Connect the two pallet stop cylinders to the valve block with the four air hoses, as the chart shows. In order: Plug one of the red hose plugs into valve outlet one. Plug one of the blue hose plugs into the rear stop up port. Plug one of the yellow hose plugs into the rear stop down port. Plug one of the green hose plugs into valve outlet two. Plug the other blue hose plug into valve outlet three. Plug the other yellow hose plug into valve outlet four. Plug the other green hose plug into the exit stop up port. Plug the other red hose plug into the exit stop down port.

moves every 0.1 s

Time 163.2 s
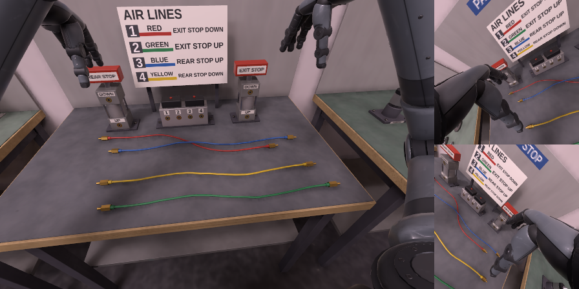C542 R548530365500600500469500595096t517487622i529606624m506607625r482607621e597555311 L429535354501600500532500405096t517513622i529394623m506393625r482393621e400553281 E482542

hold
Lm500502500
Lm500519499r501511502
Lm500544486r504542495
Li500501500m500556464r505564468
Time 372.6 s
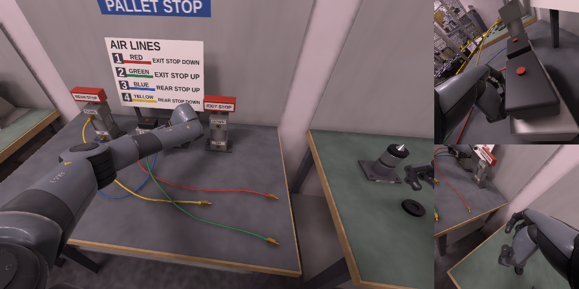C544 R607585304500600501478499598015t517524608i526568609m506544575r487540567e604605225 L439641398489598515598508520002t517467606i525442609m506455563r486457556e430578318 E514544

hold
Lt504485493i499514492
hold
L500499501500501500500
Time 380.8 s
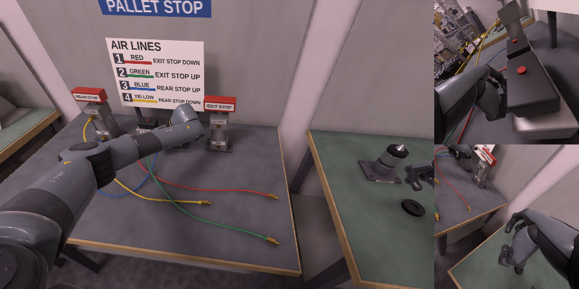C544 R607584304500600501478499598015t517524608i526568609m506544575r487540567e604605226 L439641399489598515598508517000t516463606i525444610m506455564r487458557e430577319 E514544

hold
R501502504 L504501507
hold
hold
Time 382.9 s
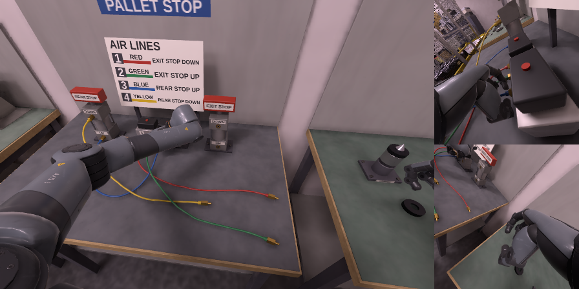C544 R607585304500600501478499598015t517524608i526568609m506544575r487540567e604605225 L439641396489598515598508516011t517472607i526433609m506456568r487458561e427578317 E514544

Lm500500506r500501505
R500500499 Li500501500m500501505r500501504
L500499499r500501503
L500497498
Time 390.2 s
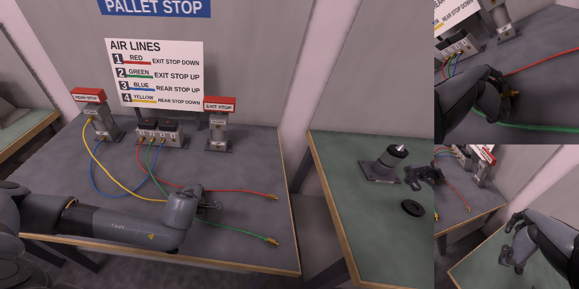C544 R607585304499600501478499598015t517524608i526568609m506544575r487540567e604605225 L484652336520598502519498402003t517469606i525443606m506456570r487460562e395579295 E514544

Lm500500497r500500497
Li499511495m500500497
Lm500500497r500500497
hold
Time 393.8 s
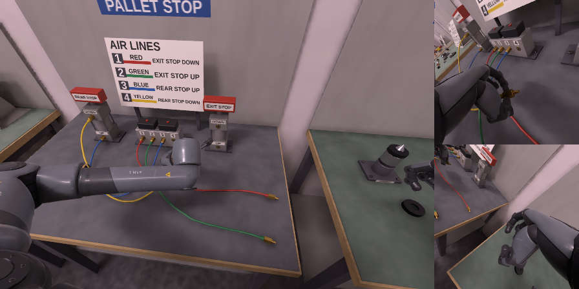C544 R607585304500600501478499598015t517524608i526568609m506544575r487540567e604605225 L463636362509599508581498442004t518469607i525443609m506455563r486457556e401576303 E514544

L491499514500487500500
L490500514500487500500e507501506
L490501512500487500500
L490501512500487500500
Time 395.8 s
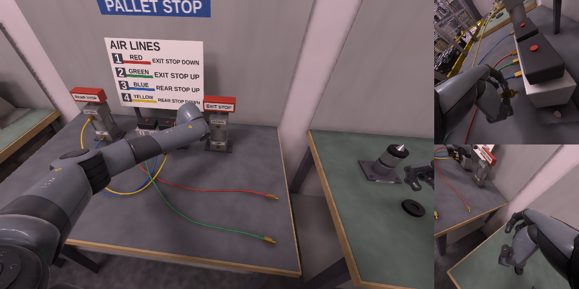C544 R607585304500600501478499598015t517524608i526568609m506544575r487540567e604605225 L450640391501599513598497521003t517469607i525443608m506455563r486457556e426580316 E514544

L499501505501497501500
L499500504501498500500
hold
hold
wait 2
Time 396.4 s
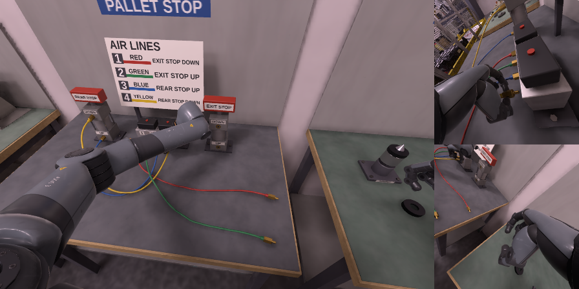C544 R607585304500600501478499598015t517524608i526568609m506544575r487540567e604605225 L450641392500599515597497524003t517469607i525443608m506455563r486457556e429580317 E514544

hold
L500500501
hold
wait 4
L500500500
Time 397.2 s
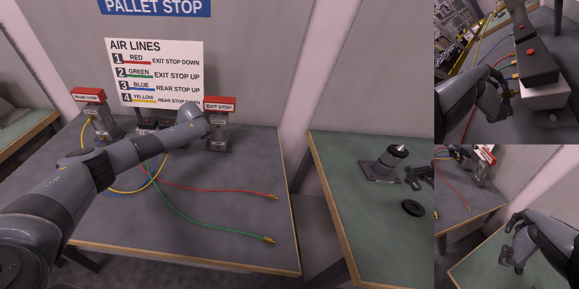C544 R607585304500600501478499598015t517524608i526568609m506544575r487540567e604605225 L450641392500599515597497524003t517469607i525443608m506455563r486457556e429580317 E514544

L500501501499500500500
L501502502
L501501502499501500500
L500501503
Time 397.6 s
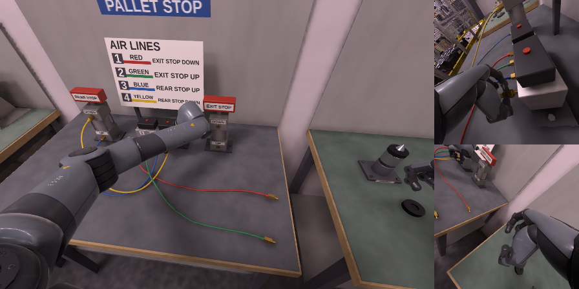C544 R607585304500600501478499598015t517524608i526568609m506544575r487540567e604605225 L450641393500599513597497523003t517469607i525443608m506455563r486457556e430580317 E514544

L500501503
L501500503
L501500504
L501499504
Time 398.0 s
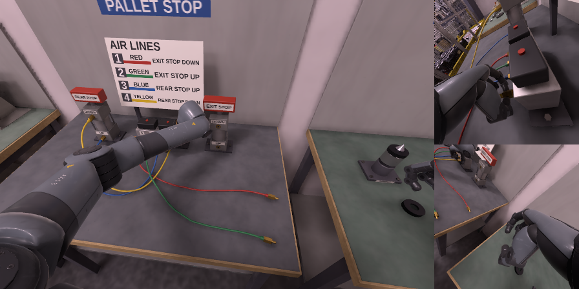C544 R607585304500600501478499598015t517524608i526568609m506544575r487540567e604605225 L450642395500599513597497523003t517469607i525443608m506455563r486457556e432580318 E514544

L501499504
L501500503
L500500503
L500499503
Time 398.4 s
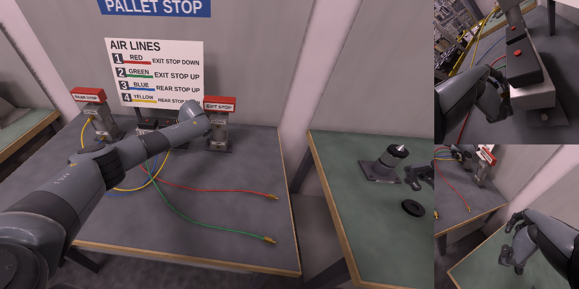C544 R607585304500600501478499598015t517524608i526568609m506544575r487540567e604605225 L450642396500599513597497523003t517469607i525442608m506455563r486457556e434579319 E514544

L500499503t502493497
Lt503491497i500507497
Lt503490496i499508496
Lt503489495i499510495
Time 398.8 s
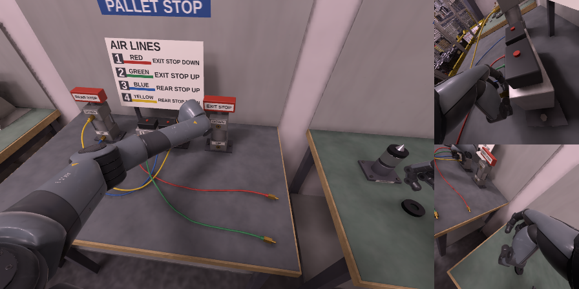C544 R607585304500600501478499598015t517524608i526568609m506544575r487540567e604605225 L450642397500599513597497523002t517468607i525442609m506455563r486457556e435579319 E514544

Lt503488494i499512494
Lt504486494i499513493
hold
Lt505485493i499514492
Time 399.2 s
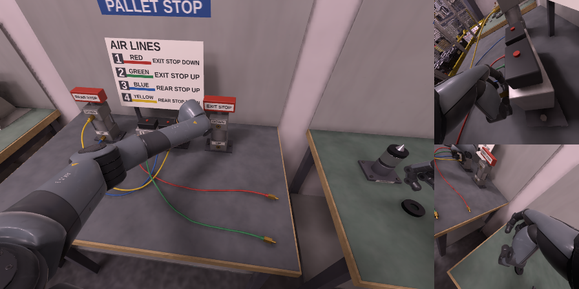C544 R607585304500600501478499598015t517524608i526568609m506544575r487540567e604605225 L450642397500599513597497523002t516467606i525443609m506455563r486457556e435579319 E514544

hold
hold
L501500502500501500500
L501499503
L501499504
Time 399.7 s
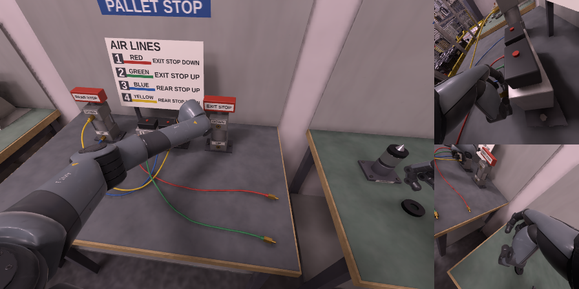C544 R607585304500600501478499598015t517524608i526568609m506544575r487540567e604605225 L450641397500599513597497522002t516467606i525443609m506455563r486457556e435579319 E514544

L502499504500501500500
L502499504
L502499504
L503499505
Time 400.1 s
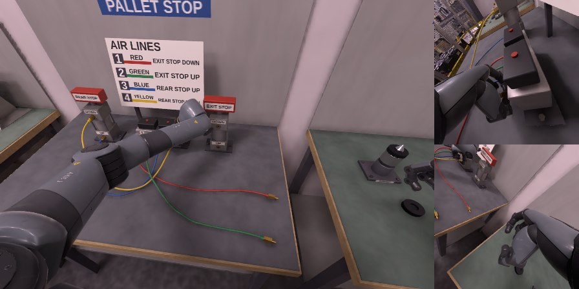C544 R607585304500600501478499598015t517524608i526568609m506544575r487540567e604605225 L451641398500599513598497522001t516467606i525443609m506455563r486457556e436579320 E514544

hold
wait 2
L502500503
L502500502
L501500502
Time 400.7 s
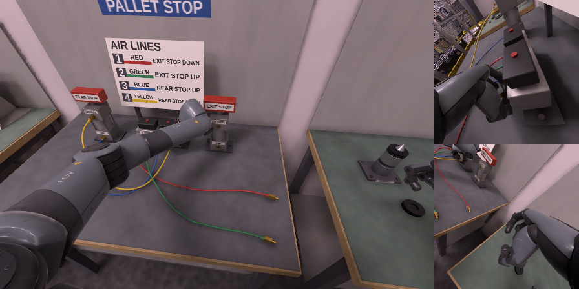C544 R607585304500600501478499598015t517524608i526568609m506544575r487540567e604605225 L451641398500599513598497522001t516467606i525442609m506455563r486457556e436579319 E514544

L501500501t503489495i499512494
Lt501496498i500504498
Lt500501500i500499500
Lt500501500
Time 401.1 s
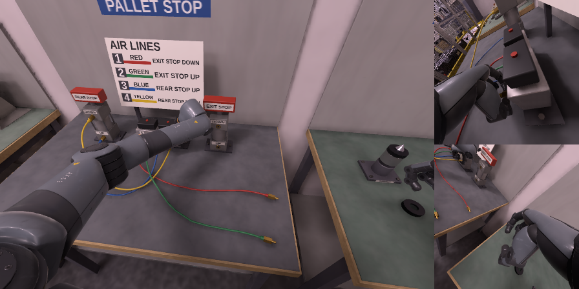C544 R607585304500600501478499598015t517524608i526568609m506544575r487540567e604605225 L451641398500599513598497522002t516467607i525442609m506455563r486457556e436579319 E514544

Lt500502500i500499500
Lt500502500i500499499
Lt500505500i500497499
Lt500503500i500496499
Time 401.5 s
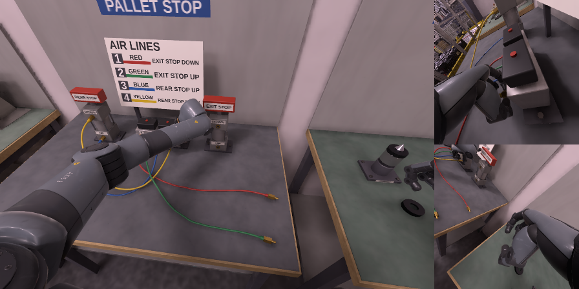C544 R607585304500600501478499598015t517524608i526568609m506544575r487540567e604605225 L451641398500599513598497521007t516470607i525439609m506455563r486457556e436579319 E514544

Lt500501500
Li500497500
L498500500
R499499501 L497500498
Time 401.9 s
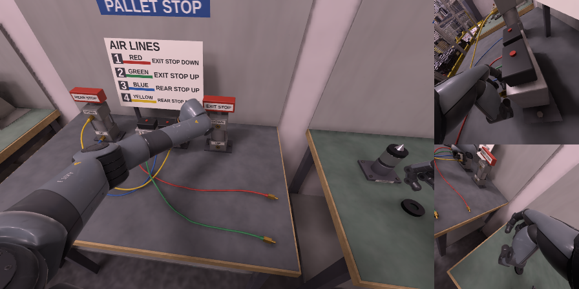C544 R607585304499600501478499598015t517524608i526568609m506544575r487540567e604605225 L451641398500599513598497521009t516471607i525437608m506455563r486457556e436579319 E514544

L497501496
R499500500 L497501494
L498500494499499500500
R500500499 L499500495i500500501
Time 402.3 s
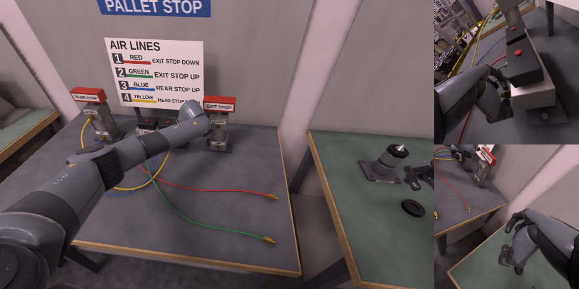C544 R607585304500600501478499598015t517524608i526568609m506544575r487540567e604605225 L450641395500599513598498522009t516471607i526436608m506455563r486457556e434579318 E514544

L500500496
Li500499500m500501503r500501503
L500500499t501500501i500499500m500500506r500501505
Lt501501501m500500506r500501505
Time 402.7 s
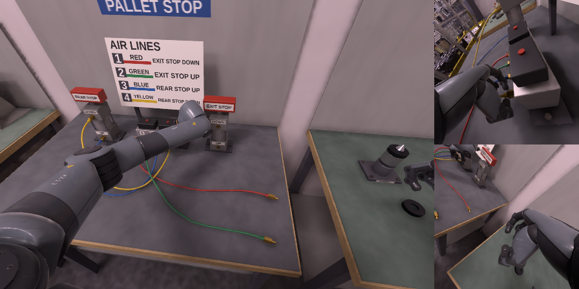C544 R607585304500600501478499598015t517524608i526568609m506544575r487540567e604605225 L450641394500599512598498522009t516471607i526435609m506456566r487458558e433580318 E514544

Lt501496501i500505500m500500509r500502508
hold
Li499505500r500501505
Li499505500
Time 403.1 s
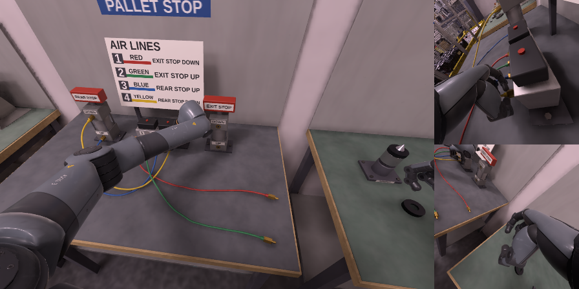C544 R607585304499600501478499598015t517524608i526568609m506544575r487540567e604605225 L450641394500599512598498522004t517468608i525440609m506456574r487460566e433580318 E514544

Lt500503500i499505500
Li499505500
Lt500500499i500502499
Lt501494497i500505496m500500498r500500497
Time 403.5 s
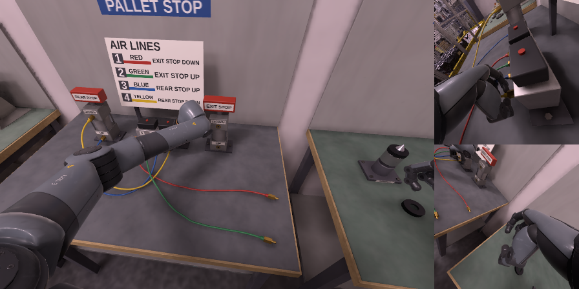C544 R607585304500600501478499598015t517524608i526568609m506544575r487540567e604605225 L450641394500599512597498522004t517470608i525444610m506456575r487460567e433580318 E514544

Lt501491497i500506496m500500497
Lt501494498i500505497r500500497
Lt501494498i500506497m500500497r500500497
L500500502m500500497r500500497
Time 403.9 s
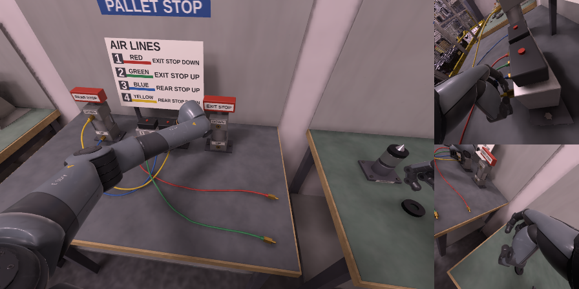C544 R607585304500600501478499598015t517524608i526568609m506544575r487540567e604605225 L450641394500599512597497522000t517467607i525444608m506456572r487460563e433580318 E514544

L500500503m500500497r500500497
L501499504t501494498i499507496m500500497r500500497
L502499504t502493498i499509496m500500497
L502500505t502491497i499510495m500500497r500499497
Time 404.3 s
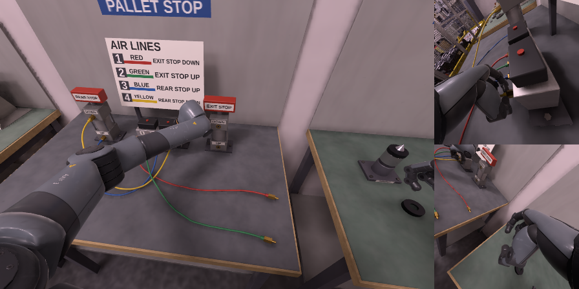C544 R607585304500600501478499598015t517524608i526568609m506544575r487540567e604605225 L451641395500599512597498522000t516465606i525444608m506456568r487460560e434580319 E514544

L502500506t503490496i499512493m500500497
L502499507t503489495i499513492m500500497
L503499507t504488495i499514491m500499498r500499499
L503499508m500499498
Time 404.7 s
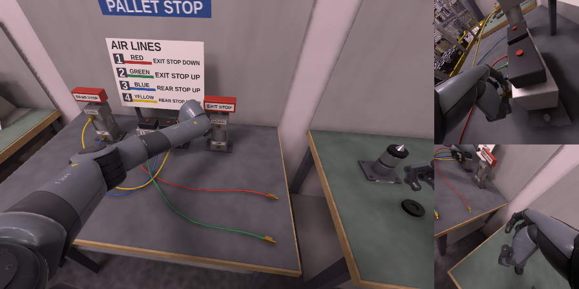C544 R607585304500600501478499598015t517524608i526568609m506544575r487540567e604605225 L451641396500599512597498523000t516464606i525444609m506456564r487459557e435579319 E514544

R501501502 L504500508t504489495r500499499
L505500509t504489494r500499499
L505500509
hold
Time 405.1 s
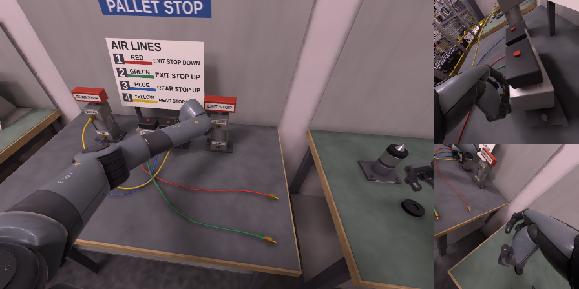C544 R607585304500600501478499598015t517524608i526568609m506544575r487540567e604605225 L451641397500599512597498523000t516463606i525444609m506455563r486457556e437579320 E514544

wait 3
R501501503 L503500506
hold
hold
L502500504t503492496i499512493
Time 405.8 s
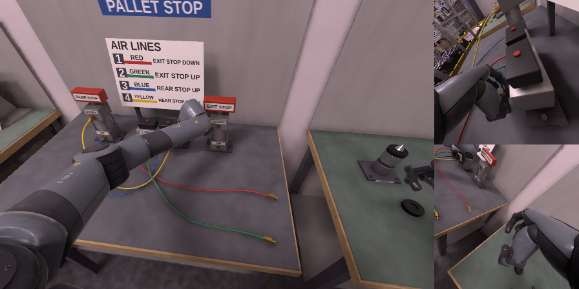C544 R607585304500600501478499598015t517524608i526568609m506544575r487540567e604605226 L451641397500599512597498523000t516463606i525444609m506455563r486457556e437579320 E514544

L502500503t503494497i499510494e496496501
L501500501t502495498i499509495
L501500500t502496498i499508496
L501500499i500507496
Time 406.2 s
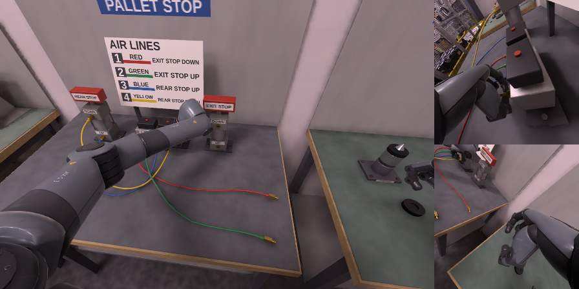C544 R607584304500600501478499598015t517524608i526568609m506544575r487540567e604605225 L450641396500599513597497523000t516465606i525444609m506455563r486457556e434578319 E514544

L501500498500500500500t502496499i500506497
R500500501 L500500498
Lt501497499i500504498
Lt500499499i500501499
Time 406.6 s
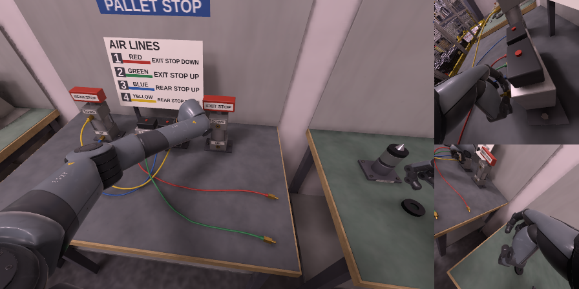C544 R607584304500600500478499598015t517524608i526568609m506544575r487540567e604604225 L450641395500599513597497523000t517465607i525444609m506455563r486457556e433578318 E514544

L501500499t500500499i500499500
Lt500501500i500499500
Lt500502500i500498500
Lt499503500i500498500
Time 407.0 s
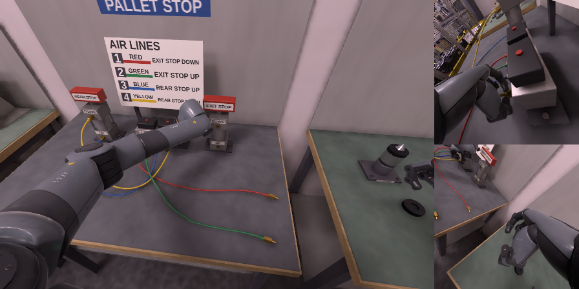C544 R607584304500600501478499598015t517524608i526568609m506544575r487540567e604604225 L451641395500599512597497523002t517467607i525442609m506455563r486457556e433578319 E514544

Lt500505500i501496500
R500500499 L501500500t500503500
Li500496500m500501505r500502504
Lt500500501m500502507r500501505
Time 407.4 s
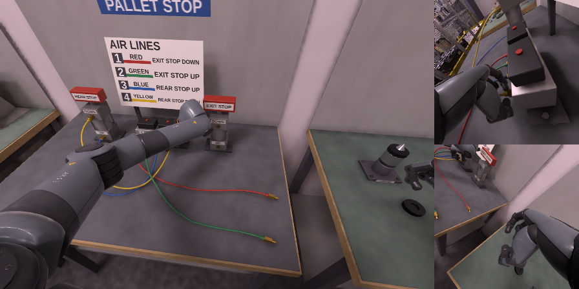C544 R607584304500600501478499598015t517524608i526568609m506544575r487540567e604605225 L451641395500599512597497523007t517470607i525438609m506456565r487458558e433578319 E514544

Lt500502501i500496500m500502508r500501505
L500499499t500503501m500500506r500501506
L501498499i500497500m500499505r500501505
Lr500501504
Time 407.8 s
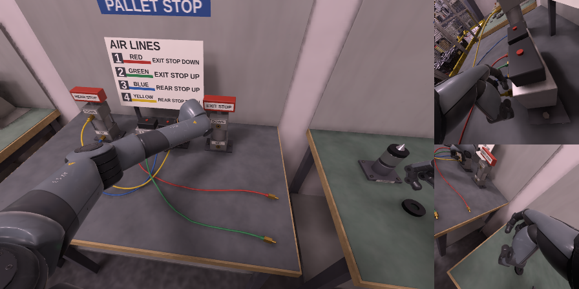C544 R607584304500600501478499598015t517524608i526568609m506544575r487540567e604605225 L451640395500599513597497523011t517473608i526434609m506456573r487460565e433578319 E514544

Lr500500502
Lm500500501
Lr500500501
hold
L500499499
L500497497500501500500t501500500
L500495496
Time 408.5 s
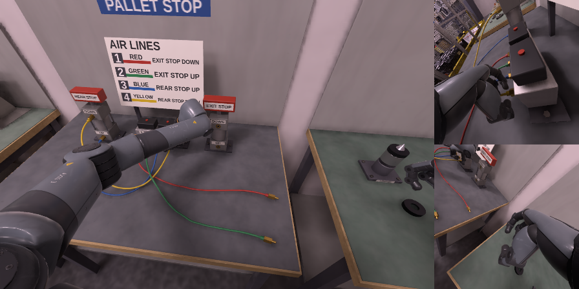C544 R607584304499600501478499598015t517524608i526568609m506544575r487540567e604605225 L451639394500599513598497522012t517473608i526434609m506456575r487460567e432578318 E514544

L499493495500501500500
L500491492500502500500
L500490490500503500500
L499489488500504500500
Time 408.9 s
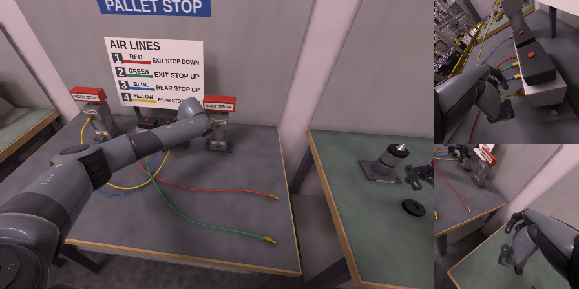C544 R607584304499600501478499598015t517524608i526568609m506544575r487540567e604605225 L451635391500599513598497518012t518473608i526434609m506456575r487460567e427578317 E514544

L500488487500505500500
L501488485500508500500
L503489485500510500500t500501500
L505489482500511501500
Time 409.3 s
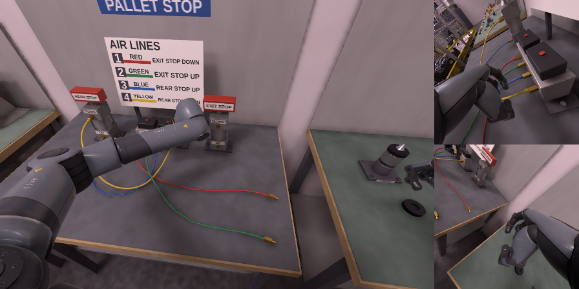C544 R607584304499600501478499598015t517524608i526568609m506544575r487540567e604605225 L452630384502599514600498505012t518474608i526434609m506456575r487460567e418577314 E514544

L507489480500513501500i500499500
L509490478500514501500
L511491476500515501500t500501500i500499500e482493491
L513493475501516501500
